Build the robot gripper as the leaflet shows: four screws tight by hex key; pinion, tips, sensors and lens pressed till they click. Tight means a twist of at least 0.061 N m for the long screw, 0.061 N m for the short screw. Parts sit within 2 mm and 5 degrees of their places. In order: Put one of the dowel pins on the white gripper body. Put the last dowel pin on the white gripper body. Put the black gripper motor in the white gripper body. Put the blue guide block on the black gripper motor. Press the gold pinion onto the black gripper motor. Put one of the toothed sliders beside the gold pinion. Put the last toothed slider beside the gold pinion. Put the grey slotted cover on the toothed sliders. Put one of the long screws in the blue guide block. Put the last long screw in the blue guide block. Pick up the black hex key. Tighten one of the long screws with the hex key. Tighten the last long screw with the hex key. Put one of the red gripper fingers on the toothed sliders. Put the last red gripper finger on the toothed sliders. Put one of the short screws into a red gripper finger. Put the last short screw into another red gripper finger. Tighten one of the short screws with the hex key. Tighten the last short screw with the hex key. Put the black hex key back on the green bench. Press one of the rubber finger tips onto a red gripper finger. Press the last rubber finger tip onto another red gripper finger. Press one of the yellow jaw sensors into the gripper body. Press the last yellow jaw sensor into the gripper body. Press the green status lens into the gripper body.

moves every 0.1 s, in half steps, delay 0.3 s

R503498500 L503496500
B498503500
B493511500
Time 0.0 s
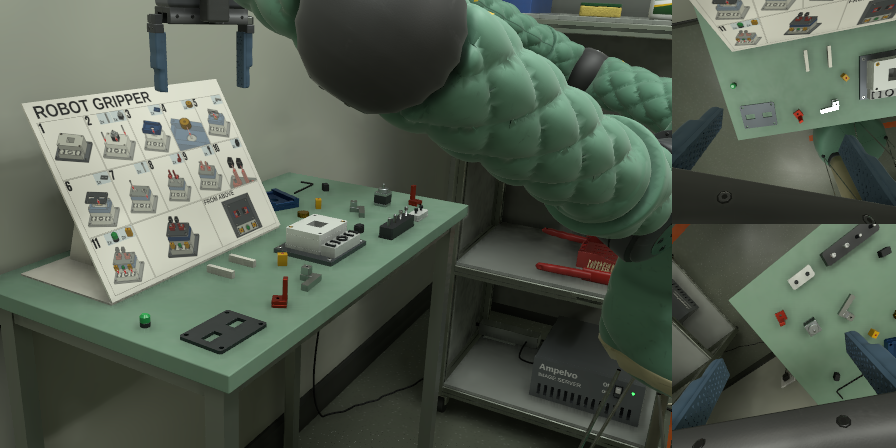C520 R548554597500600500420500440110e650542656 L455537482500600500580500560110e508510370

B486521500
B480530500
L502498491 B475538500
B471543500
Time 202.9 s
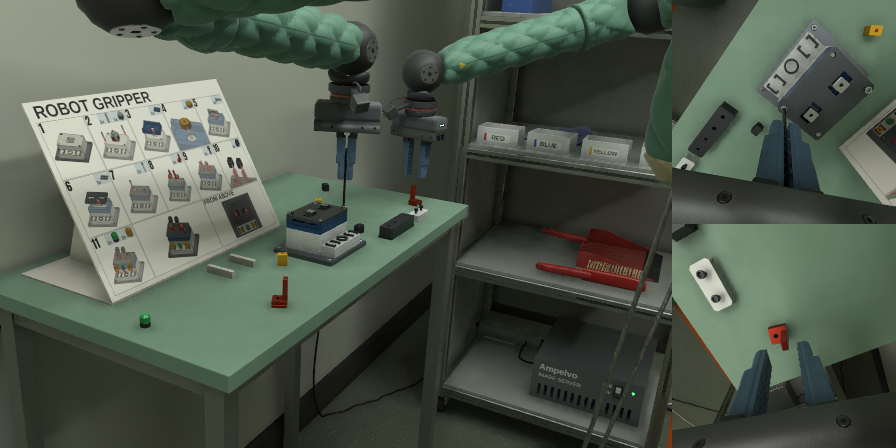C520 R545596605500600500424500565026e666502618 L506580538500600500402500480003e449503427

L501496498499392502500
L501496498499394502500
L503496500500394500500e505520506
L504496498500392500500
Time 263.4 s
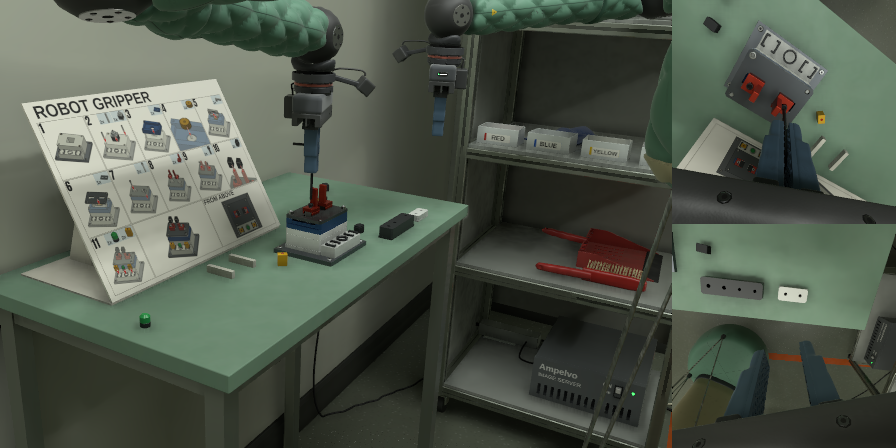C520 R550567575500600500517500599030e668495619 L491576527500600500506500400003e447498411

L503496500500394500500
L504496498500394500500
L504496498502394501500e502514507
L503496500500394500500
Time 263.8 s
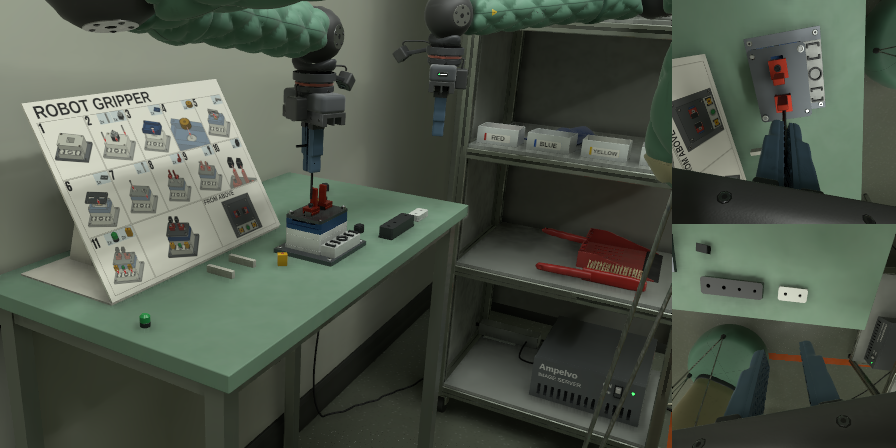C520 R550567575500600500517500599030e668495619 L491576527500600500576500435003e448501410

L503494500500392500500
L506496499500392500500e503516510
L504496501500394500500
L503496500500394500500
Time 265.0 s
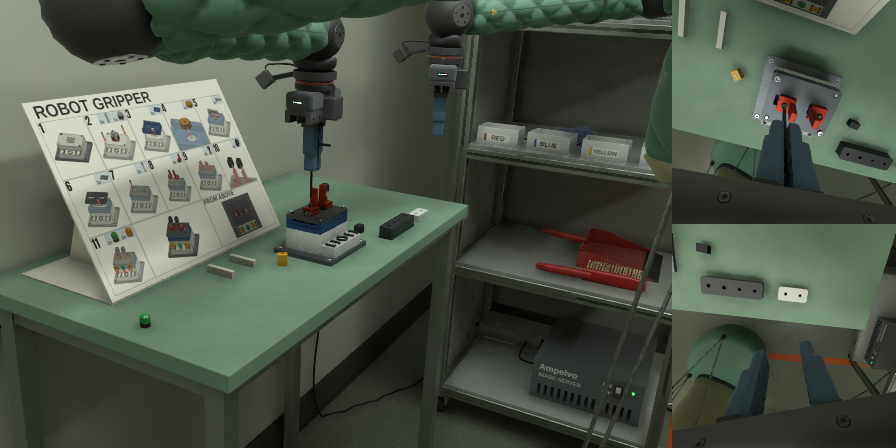C520 R550567575500600500517500599030e668495619 L492575527500600500544500590003e449507409

hold
L503498500500500500500
hold
L503496500
L503496500
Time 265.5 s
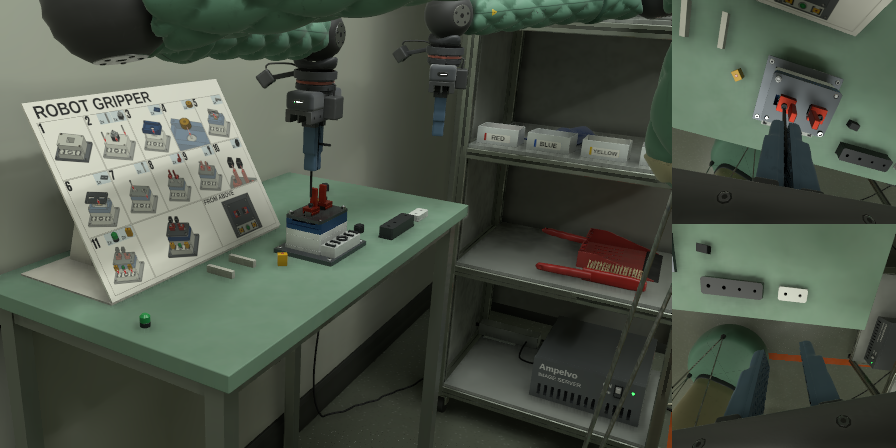C520 R550567575500600500517500599030e668495619 L492575527500600500543500590003e449507409

L503504500
L503512500
L503512500
L503508500
L503506500
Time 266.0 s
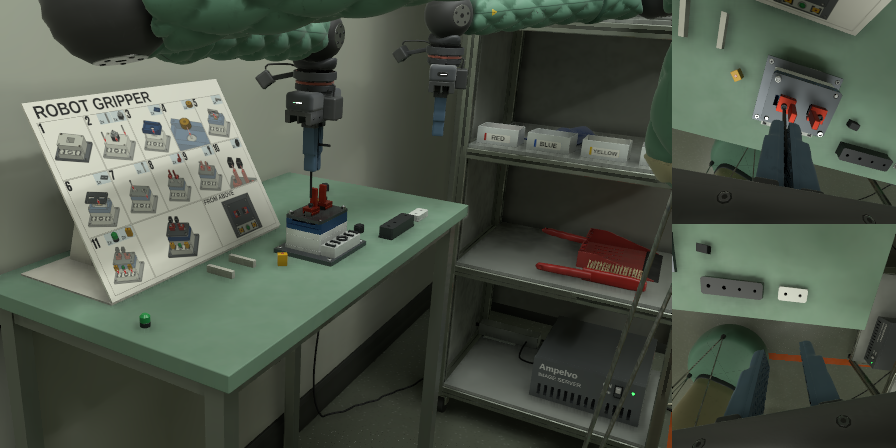C520 R550567575500600500517500599030e668495619 L492576527500600500543500590003e449508409

L503504500
L503504500
hold
hold
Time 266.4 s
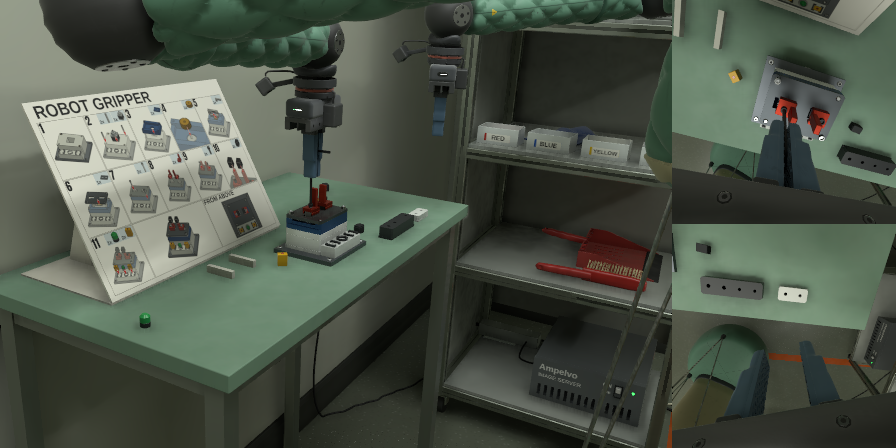C520 R550567575500600500517500599030e668495619 L492578527500600500543500590003e449509409

L503498500500544500500
L503498500500590500500e498490513
L501496498502608501500
L501496498502608501500
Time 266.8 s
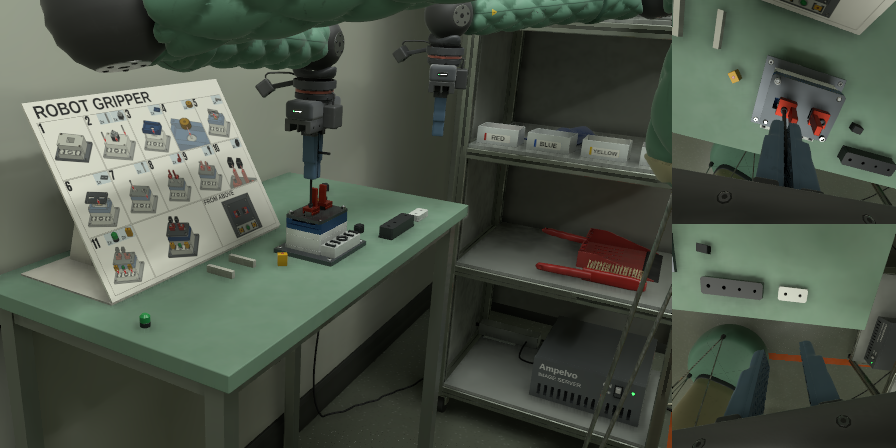C520 R550567575500600500517500599030e668495619 L492579527500600500554500584003e449509409

L501498498499608502500e498490513
L503496500499606502500
L503496500500606500500e498486516
L503498500500608500500
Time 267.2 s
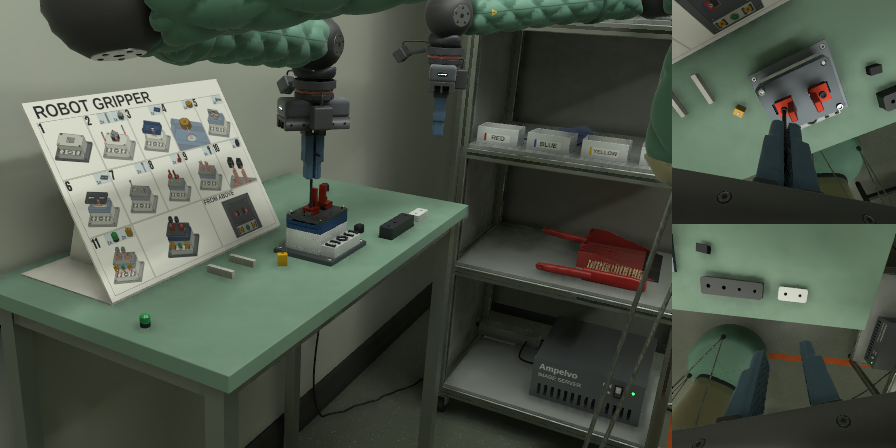C520 R550567575500600500517500599030e668495619 L491579527500600500600500509003e449505410

L503496500500608500500
L503496500499606502500e498490516
L503496500499610502500
L503496500500606500500
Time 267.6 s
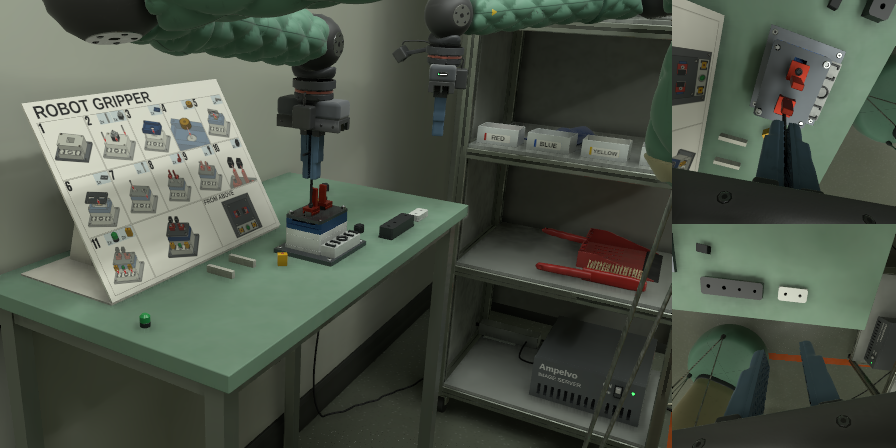C520 R550567575500600500517500599030e668495619 L491579527500600500582500443003e448502410

L503496500500608500500e499492514
L503496500500606500500
L502496501500608500500e498486516
L503496500500606500500
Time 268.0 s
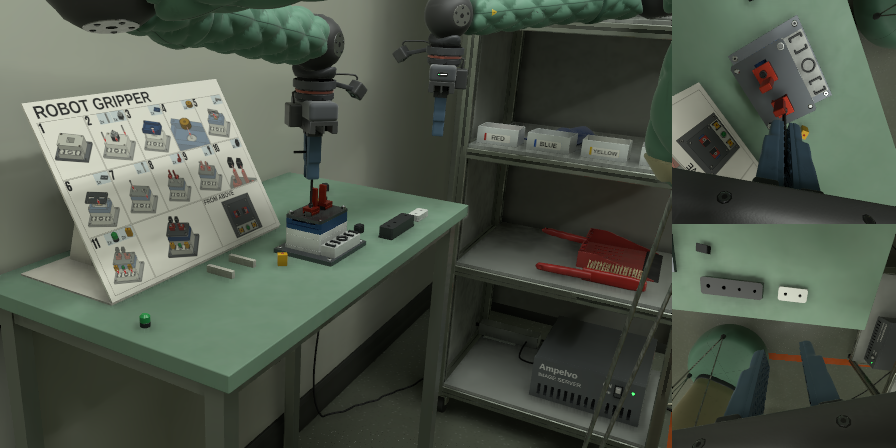C520 R550567575500600500517500599030e668495619 L491579527500600500514500401003e448499411

L503496500500608500500
L504496501500606500500
L504496501500608500500e500490520
L503496500500606500500
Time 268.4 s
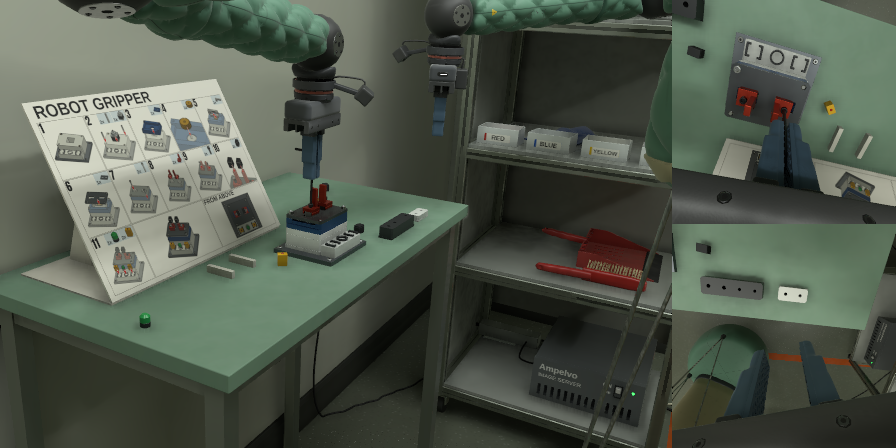C520 R550567575500600500517500599030e668495619 L491579527500600500431500428003e447497412

L503496500500594500500
L503498500500578500500
L503496500500542500500
hold
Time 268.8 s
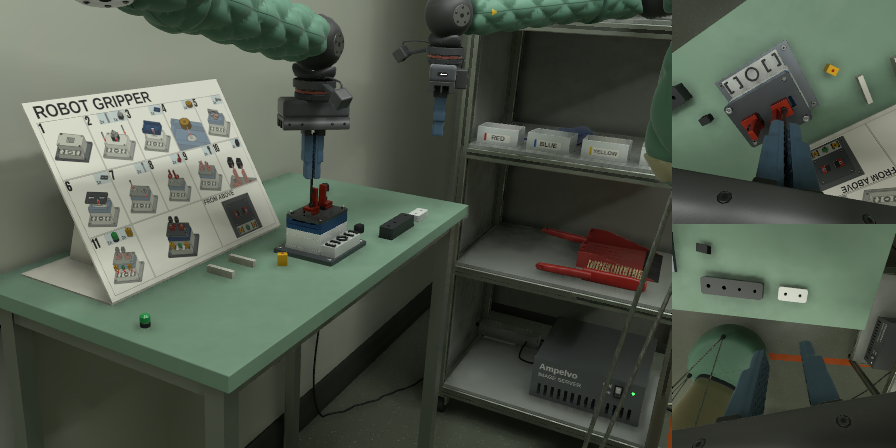C520 R550567575500600500517500599030e668495619 L491579528500600500400500494003e447494413

hold
L504492498499484502500e499496512
L504486498499464502500
L503484500500434500500
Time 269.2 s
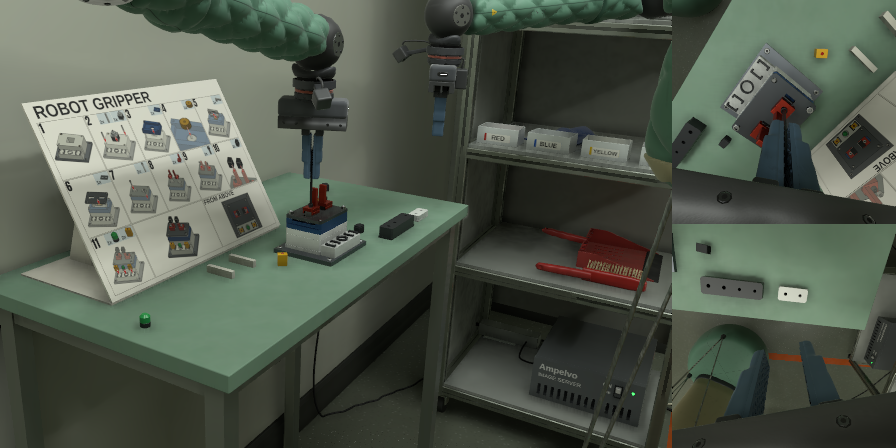C520 R550567575500600500517500599030e668495619 L491579528500600500400500504003e447494413

L500488500500408500500
L501492498500394500500e501510508
L503494500502394501500
L503496500500392503500
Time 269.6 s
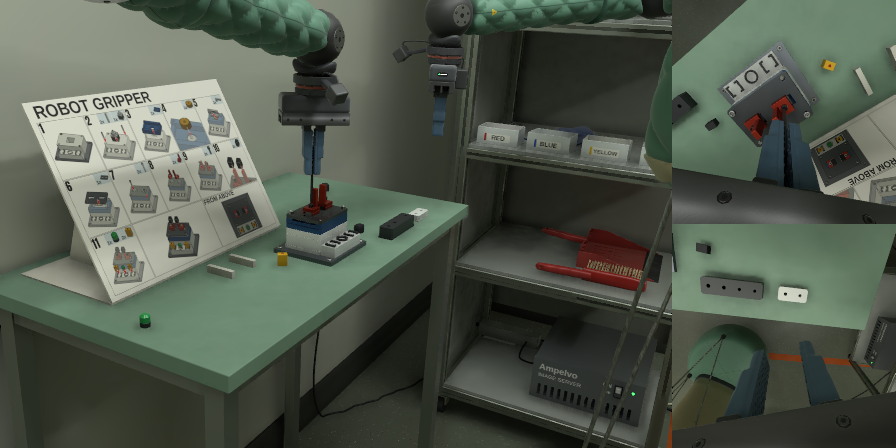C520 R550567575500600500517500599030e668495619 L491577527500600500409500460003e447494412

L503496500500392500500
L503494500500394500500e503516510
L502496497500394500500
L503496500500394500500e501512508
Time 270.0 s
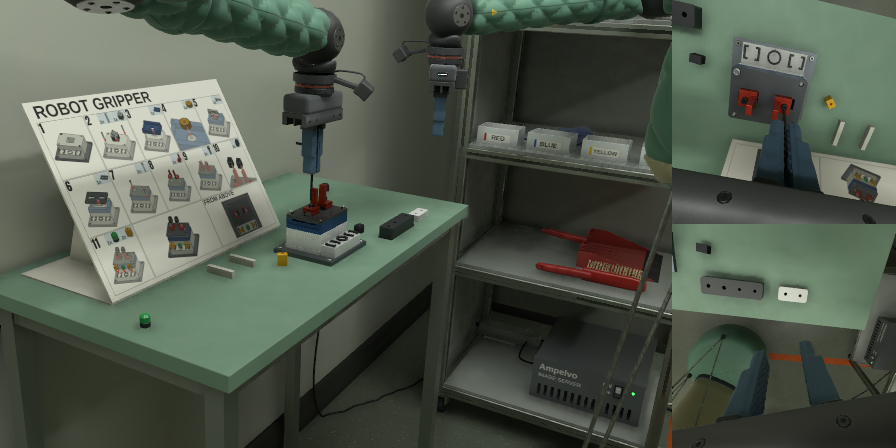C520 R550567575500600500517500599030e668495619 L491576527500600500476500403003e447497411

L504498498500392500500
L503496500500392500500
L503496500500392500500e503514510
L503494500499392502500
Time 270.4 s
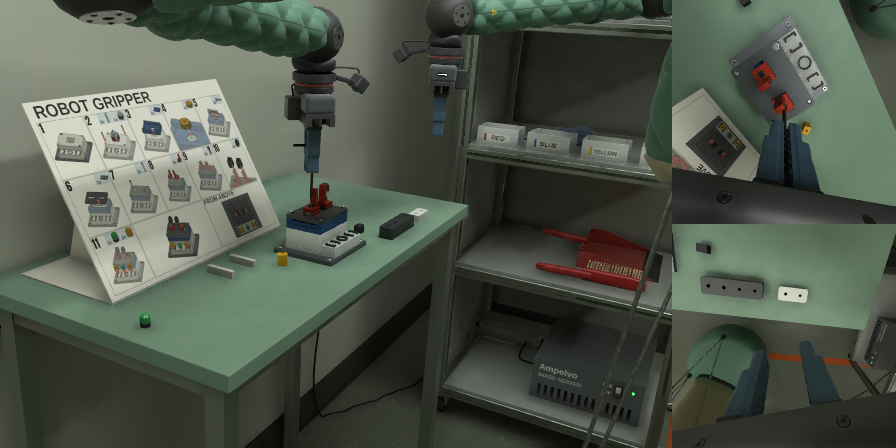C520 R550567575500600500517500599030e668495619 L491576527500600500544500410003e447499411

L504496498499394502500
L504496498500392500500e502516507
L503496500502392501500
L503494500502392501500
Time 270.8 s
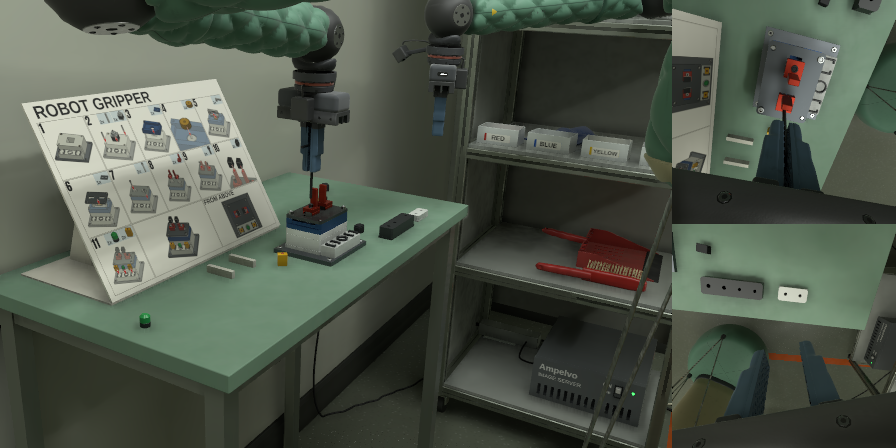C520 R550567575500600500517500599030e668495619 L491576527500600499598500480003e448502410

L506496499500392500500e503516510
L504496501500392500500
L504496501500400500500
L503496500500424500500
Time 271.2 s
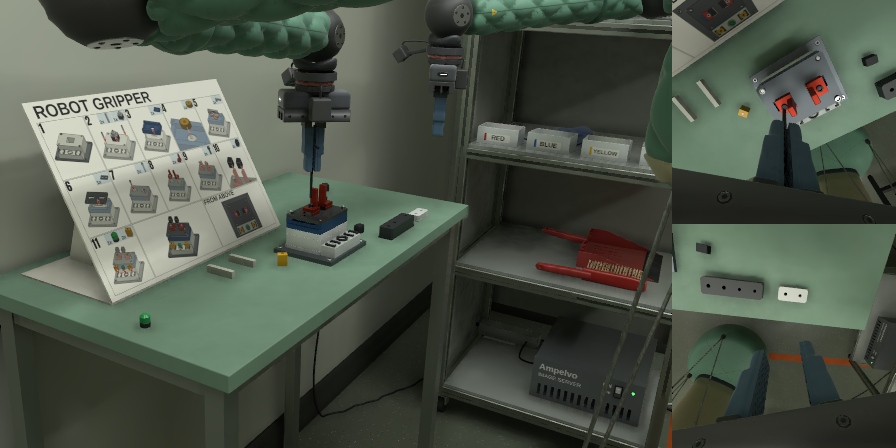C520 R550567575500600500517500599030e668495619 L492575527500600500587500549003e448504409

L503496500502452501500e501506508
L503496500502476501500
hold
hold
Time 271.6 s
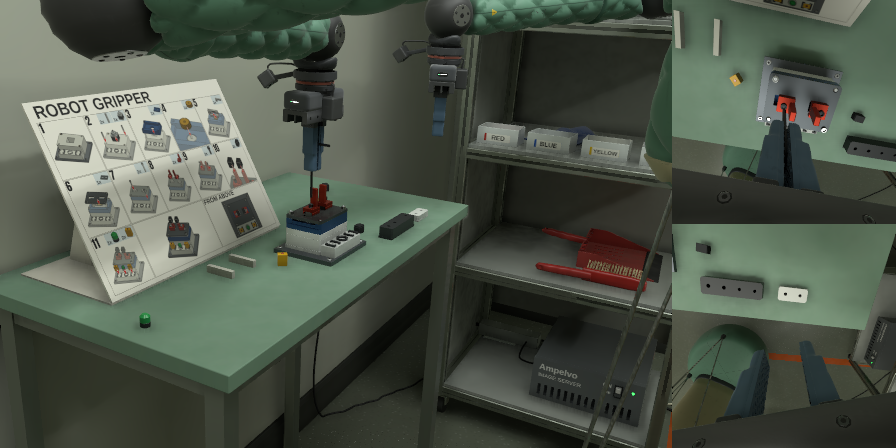C520 R550567575500600500517500599030e668495619 L492575527500600500546500589003e449506409

L503498500500500500500
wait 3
L503504500
L501512498
L501512498
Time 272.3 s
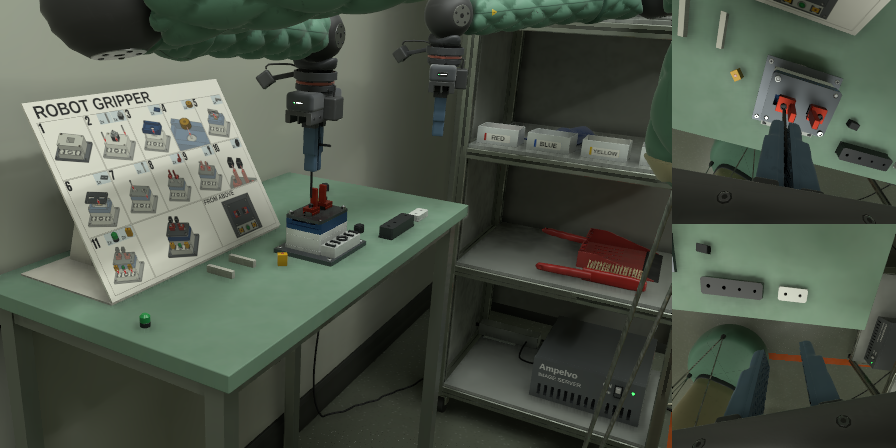C520 R550567575500600500517500599030e668495619 L492575527500600500543500590003e449506409

L503510500
L504506501
L504504498
hold
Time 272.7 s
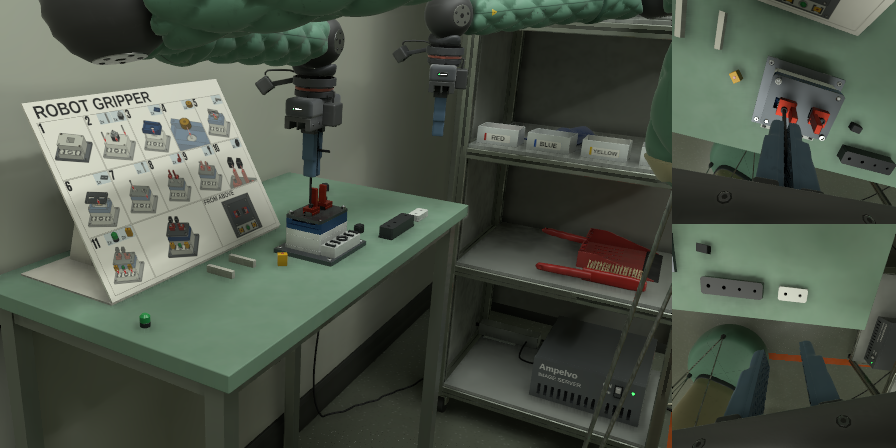C520 R550567575500600500517500599030e668495619 L491578527500600500543500590003e449507409

L503506500
hold
hold
L504498498
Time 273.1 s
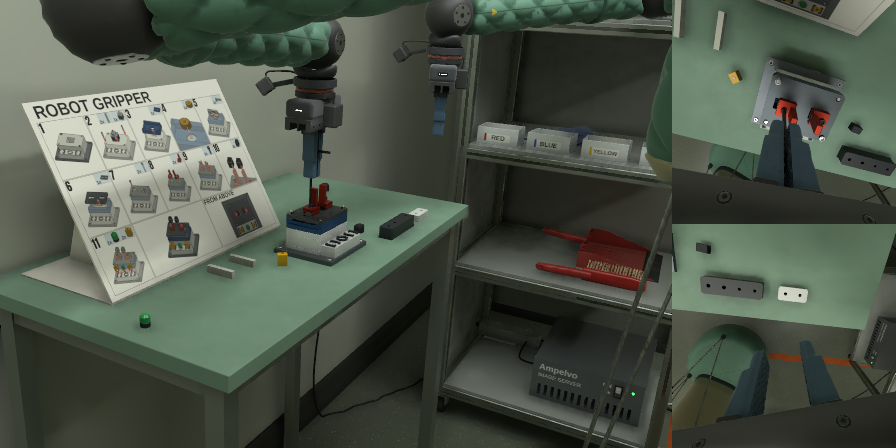C520 R550567575500600500517500599030e668495619 L491578527499600500543500590003e449507409

L504492498
hold
L506492499
L506498499
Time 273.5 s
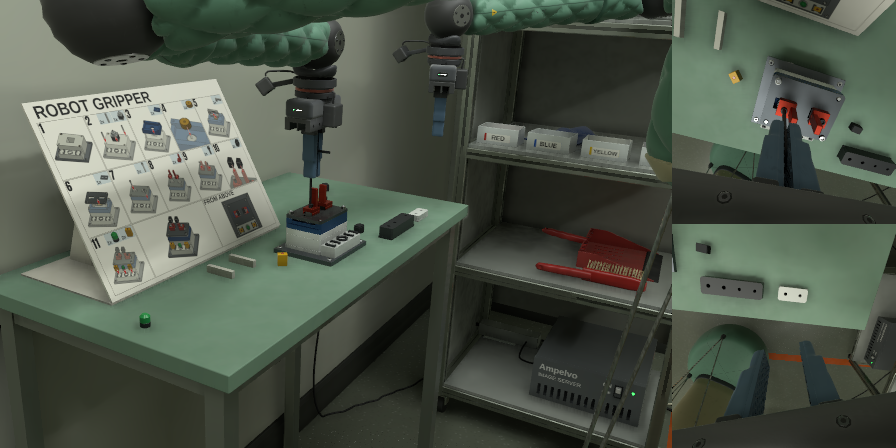C520 R550567575500600500517500599030e668495619 L491578527500600500543500590003e449507409

L504504501
L503506500
L503504500
hold
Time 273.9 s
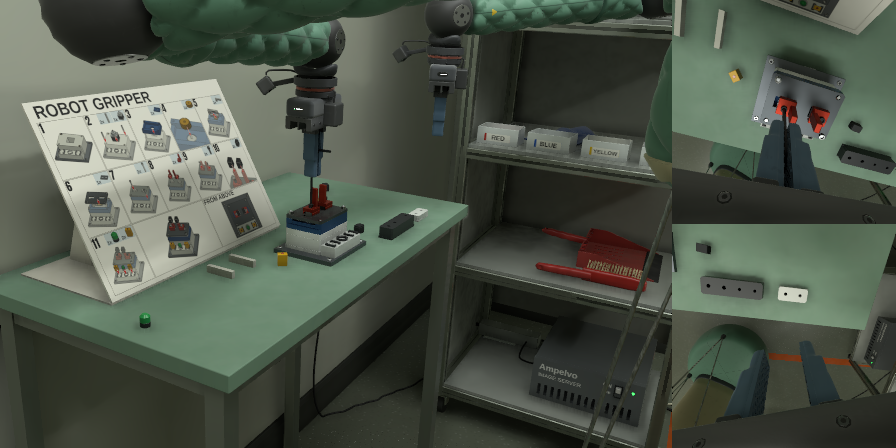C520 R550567575500600500517500599030e668495619 L492578527500600500543500590003e449508409

hold
L503498500500544500500
L501496498500590500500e498488513
L501496498500606500500
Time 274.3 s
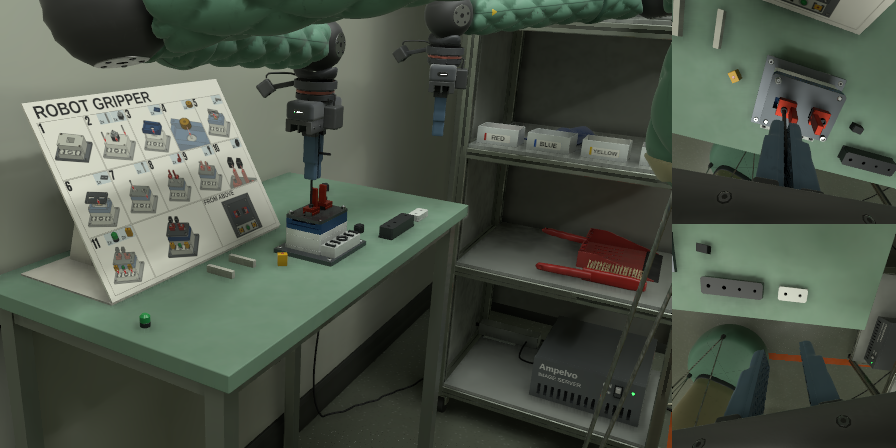C520 R550567575500600500517500599030e668495619 L492579527500600500543500590003e449508409

L503496500499604502500
L503496500499608502500e498490516
L503498500498608499500
L501496498498608499500
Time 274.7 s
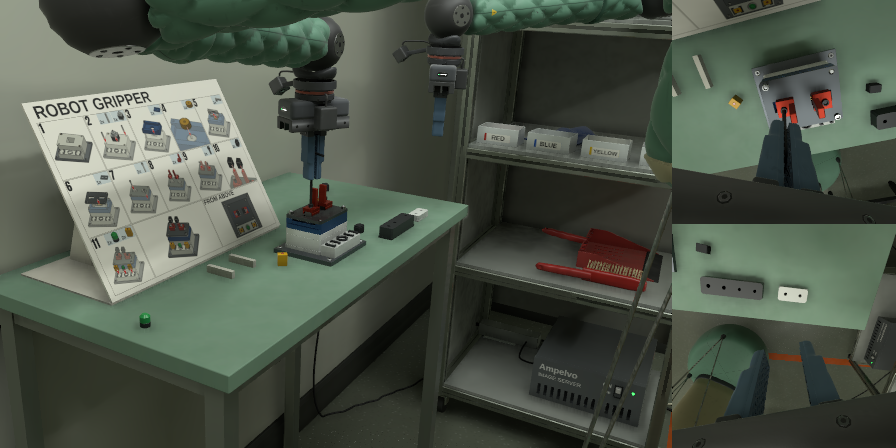C520 R550567575500600500517500599030e668495619 L492579527499600500596501530003e448505410

L501496498500606500500e498488513
L501496498500608500500
L503496500500610500500
L503498500500610500500e500492517
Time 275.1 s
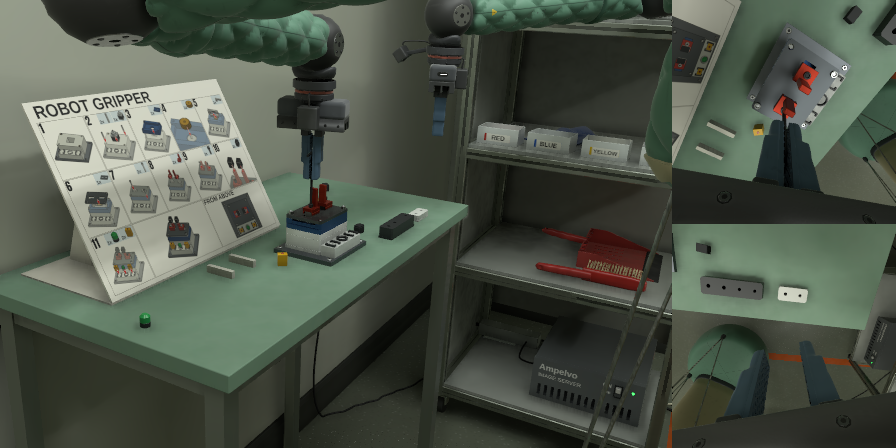C520 R550567575500600500517500599030e668495619 L491579527500600500587500451003e448502410

L503496500500606500500
L504496501500608500500e498486519
L503496502500608500500
L502496501500608500500
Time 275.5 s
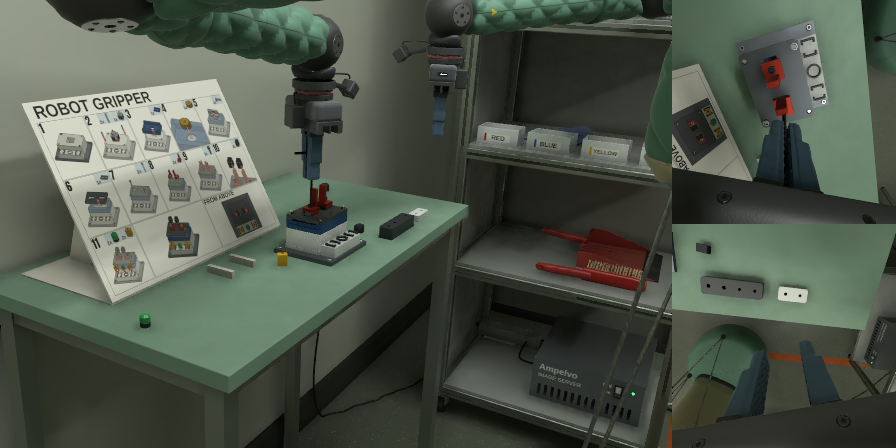C520 R550567575500600500517500599030e668495619 L491579527500600500534500406003e447499411

L503496500500606500500
L503496500500608500500e500490517
L504496501500608500500
L504496501500608500500
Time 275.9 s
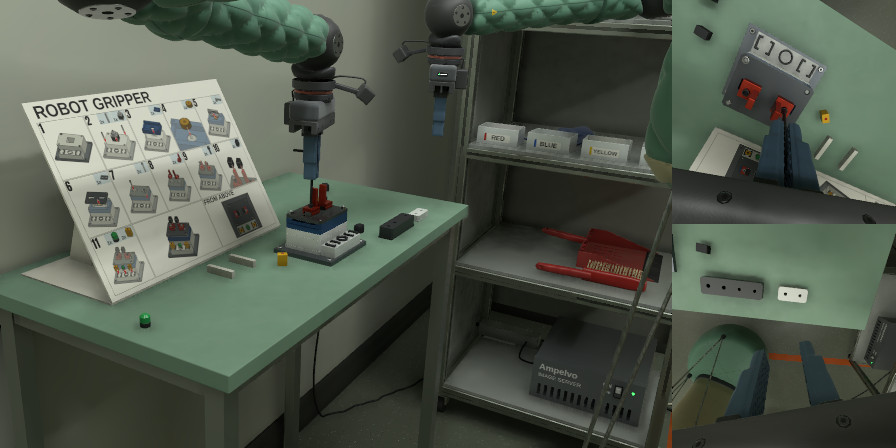C520 R550567575500600500517500599030e668495619 L491579527500600500447500415003e447497412

L503496500500606500500e499492514
L503496500500596500500
L504496498500578500500
L504496498500542500500
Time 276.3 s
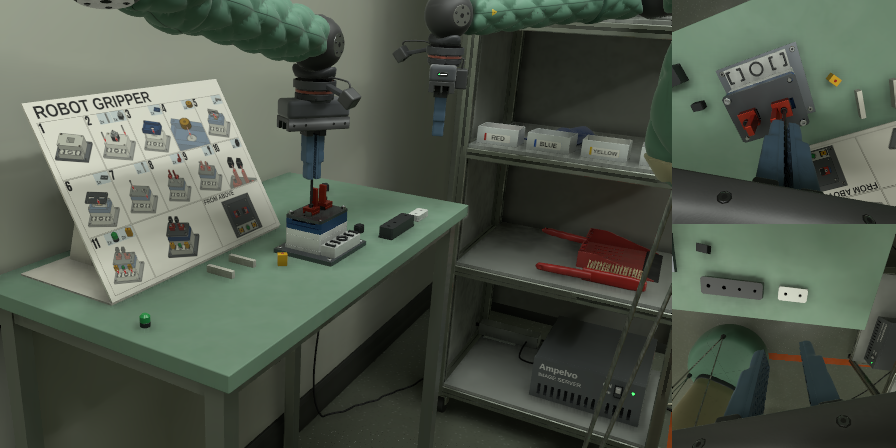C520 R550567575500600500517500599030e668495619 L491579528500600500405500470003e447494413

L503496500
hold
L503496500500500500500
hold
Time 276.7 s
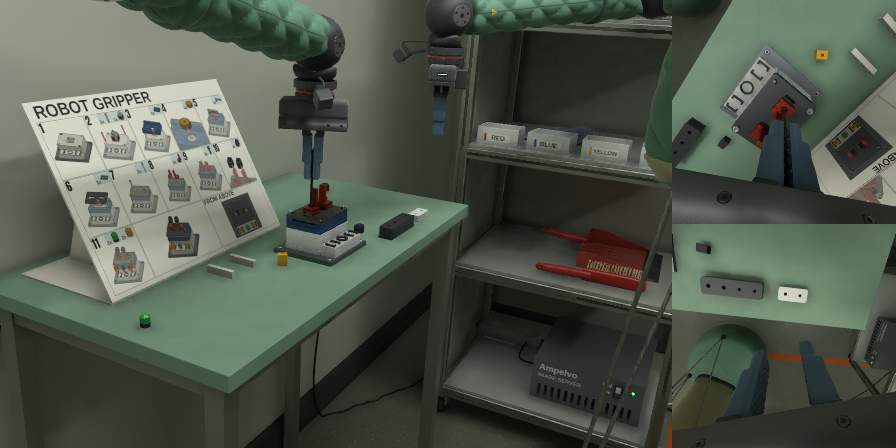C520 R550567575500600500517500599030e668495619 L491579527500600500400500506003e447493413

L503494500500496500500
L503490500500480500500e500500510
L503486500500458500500e500500510
L503484500502428501500e501506508
L503490500502404501500e501508508
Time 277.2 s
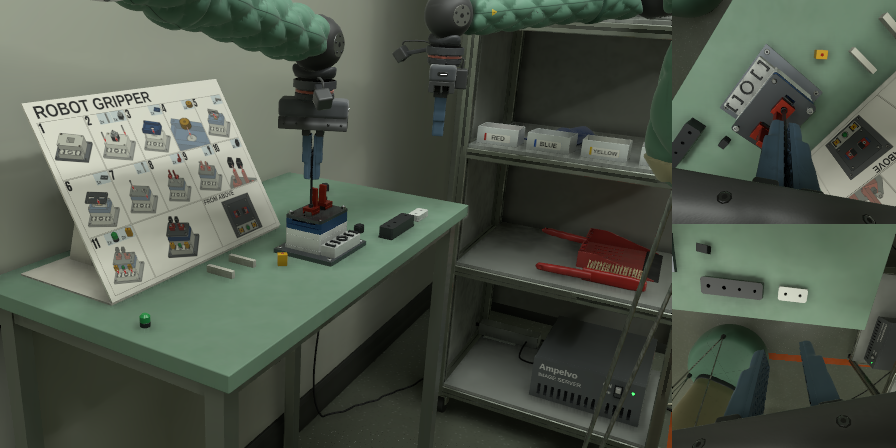C520 R550567575500600500517500599030e668495619 L491579527500600500400500503003e447493413

L501494498500396500500
L501496498500396500500
L501496498500390500500
L503496500500392500500e501512508
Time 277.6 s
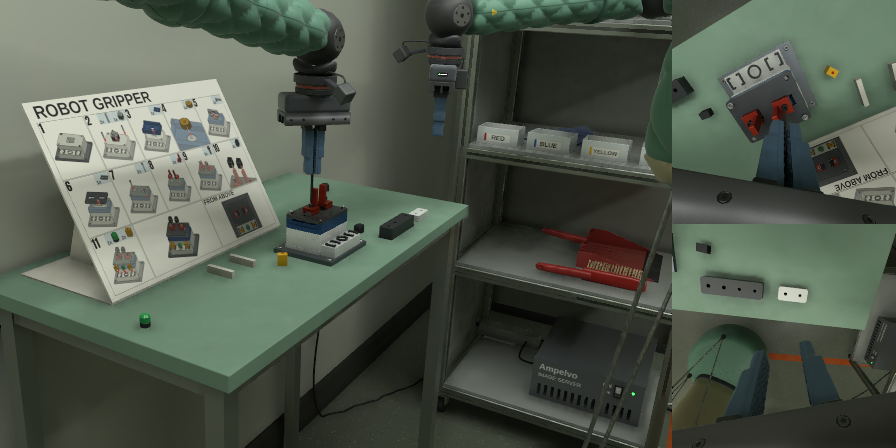C520 R550567575500600500517500599030e668495619 L491576528500600500415500448003e447493412

L503496500500394500500
L504494498499394502500
L502496497499392502500
L504496498500392500500e503516510
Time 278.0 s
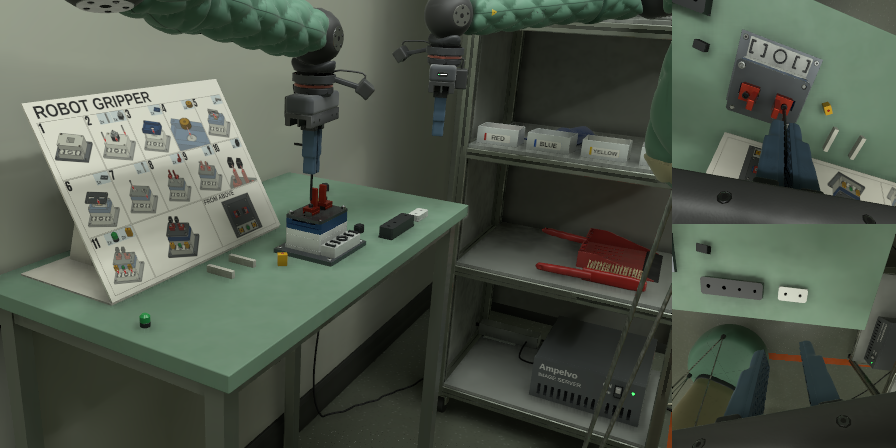C520 R550567575500600500517500599030e668495619 L491576527500600500480500402003e447496411

L503496500500394500500
L503496500500392500500e501512508
L504496498502394501500
L504494498502394501500
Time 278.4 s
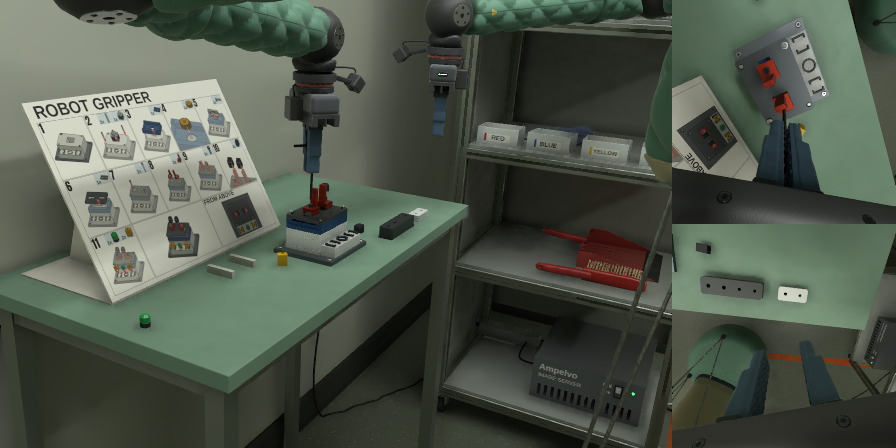C520 R550567575500600500517500599030e668495619 L491576527500600500557500418003e447499411

L504496498500392500500e503514510
L504496501500392500500
L504496501500392500500
L504496501500392500500e503518510
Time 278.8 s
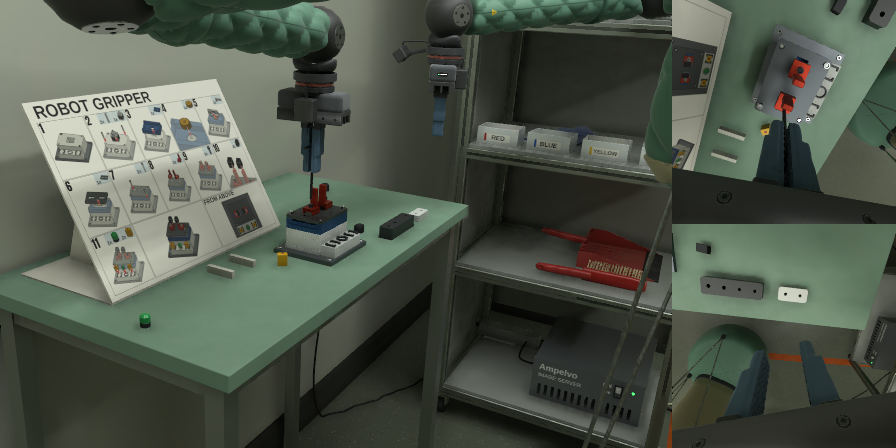C520 R550567575500600500517500599030e668495619 L491576527500600500599500484003e448501410

L503496500500392500500
L503496500500406500500
L503496500502428501500
L503496500502456501500e502504511
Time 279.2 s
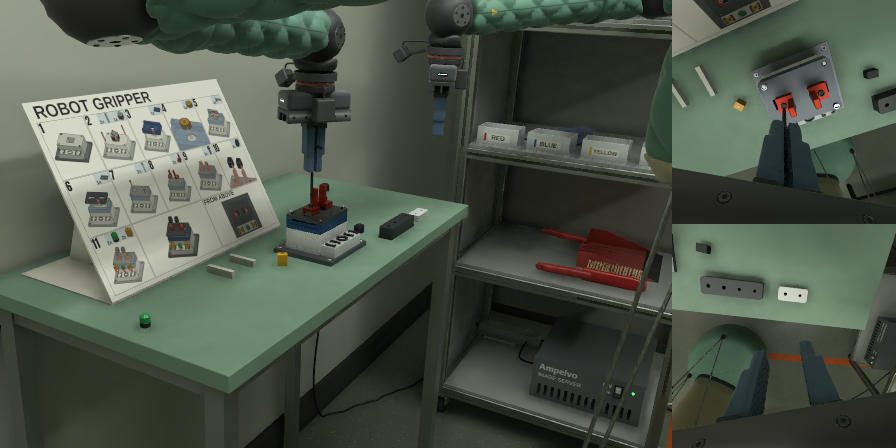C520 R550567575500600500517500599030e668495619 L492575527500600500579500561003e448504410

L503496500500480500500
hold
hold
hold
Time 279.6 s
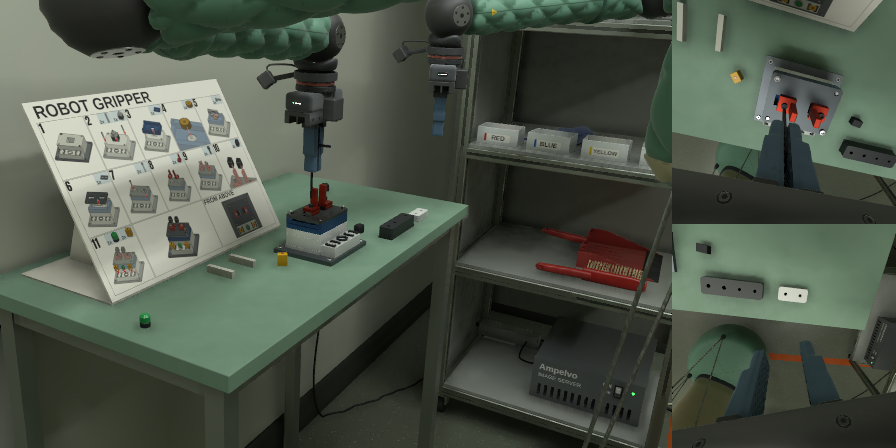C520 R550567575500600500517500599030e668495619 L492575527500600500544500590003e449505409

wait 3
L503504500
L503512500
L503514500
L503510500
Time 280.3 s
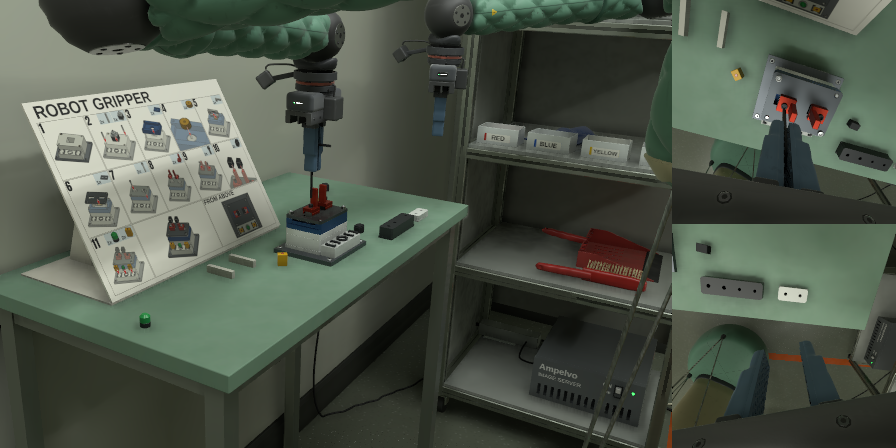C520 R550567575500600500517500599030e668495619 L492576527500600500543500590003e449505409

L503506500
L503502500
hold
hold
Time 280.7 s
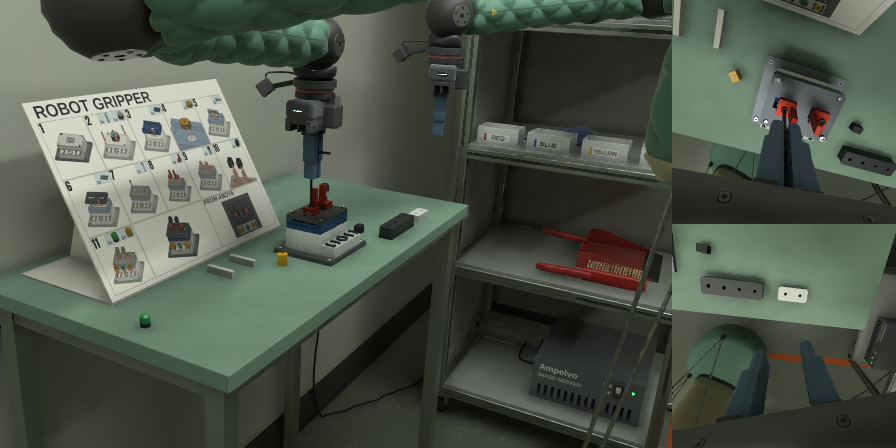C520 R550567575500600500517500599030e668495619 L492579527500600500543500590003e449507409

L504498498500544500500
L504498498500590500500
L503498500500604500500e498490516
L503498500500608500500
L503498500500606500500e498488516
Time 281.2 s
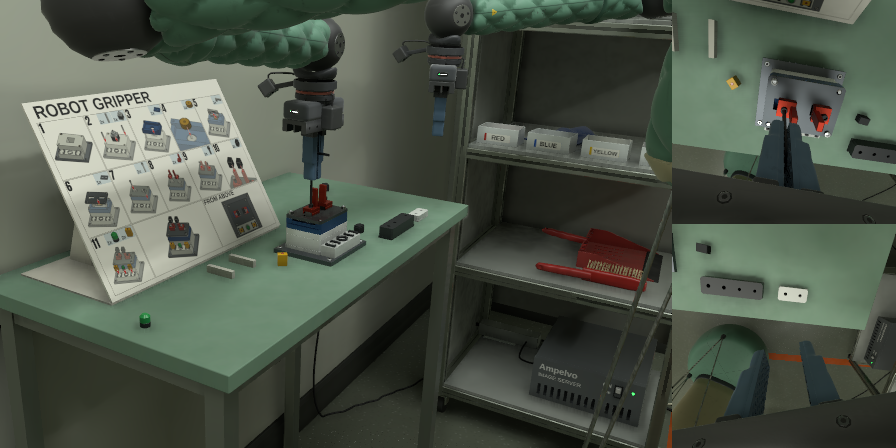C520 R550567575500600500517500599030e668495619 L492579527500600500570500572003e449506409

L501498498500608500500
L501498498499608502500
L501498498499608502500e500492517
L502498501500606500500
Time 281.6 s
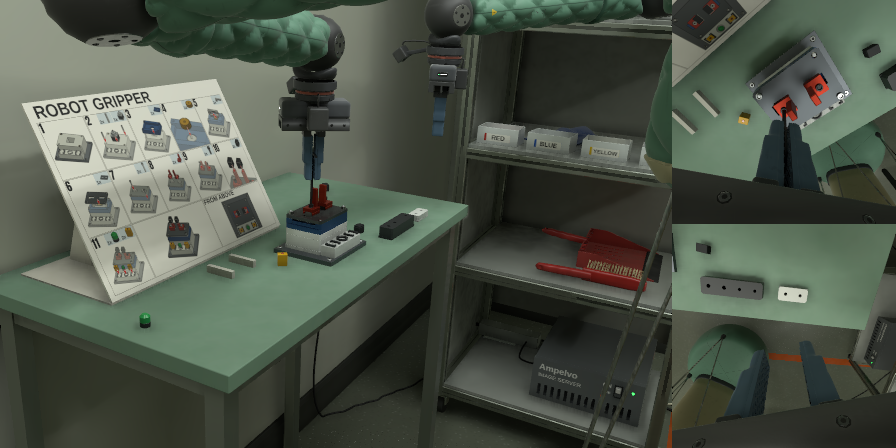C520 R550567575500600500517500599030e668495619 L492579527500600500600500500003e448502410

L502498501500608500500e498486516
L503498500500606500500
L503498500499610502500
L503498500499608502500
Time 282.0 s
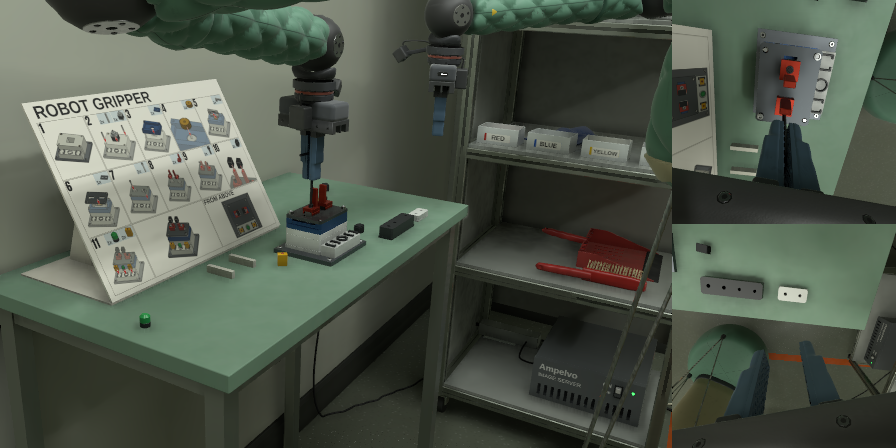C520 R550567575500600500517500599030e668495619 L491579527500600500569500427003e448499411

L503496500500608500500e500490517
L503496500500606500500
L503496500500608500500
L504498501500610500500e500492517
